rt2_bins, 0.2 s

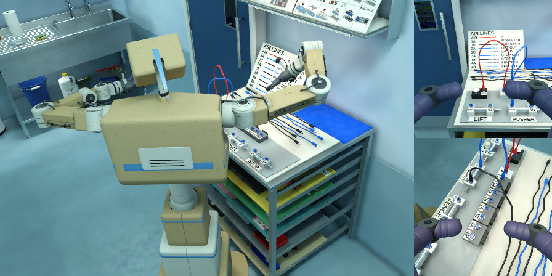R 431 -394 323, 34 65 -67, 88 -47 0, 40, tips 0 -29 130, 0 28 130. L 477 196 373, 64 -76 -9, -76 -65 -1, 40, tips 0 29 130, 0 -28 131. Base. Camera -1122 -323 1157, 80 13 -58, 9 -99 -10

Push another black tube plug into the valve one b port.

0 120 95 102 107 140 118 174 128 128 128 128 128 128 128 128 128 128 128 128 173 128 128 128 128 128 128 128 128 128
